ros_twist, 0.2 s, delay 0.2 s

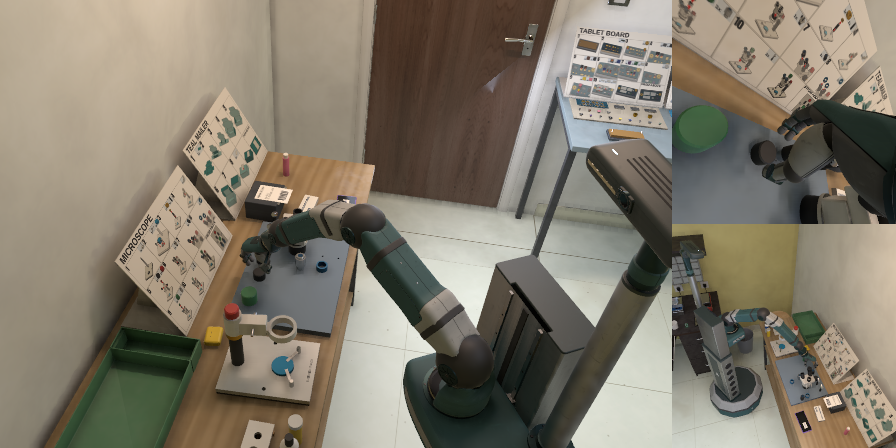R 344 -645 73, -14 -10 -98, 59 -81 0, 53, tips 15 13 125, 24 81 126, 7 80 125. Base. Camera 571 571 1321, -27 -70 -66, -94 33 4

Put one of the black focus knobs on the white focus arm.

twist: {linear: {x: -0.001, y: 0.002, z: -0.003}, angular: {x: 0.00, y: 0.00, z: 0.00}}
gripper: {position: 0.052}
thumb: {thumb_x: 0.000, thumb_y: 0.000, thumb_z: 0.000}
index: {index_x: 0.000, index_y: 0.000, index_z: 0.000}
middle: {middle_x: 0.000, middle_y: 0.000, middle_z: 0.000}
cmd_vel: {linear: {x: 0.000, y: 0.000}, angular: {z: 0.00}}
